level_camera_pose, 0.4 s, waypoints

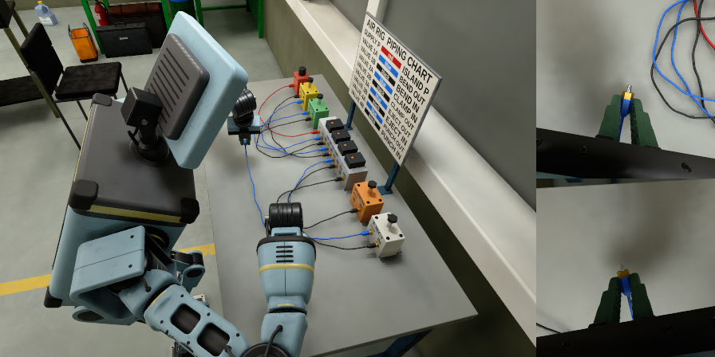R 64 775 358, 11 97 -24, -91 0 -41, 14. L -82 777 897, -1 97 26, 100 0 6, 14. Base. Camera 861, 0 74 67, 100 0 0
R516694339511597476409500459014 L480694474499597526600500506014 B500500500

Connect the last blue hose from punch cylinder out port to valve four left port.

R532680357523596486433505426000 L503680469510597524594499465000
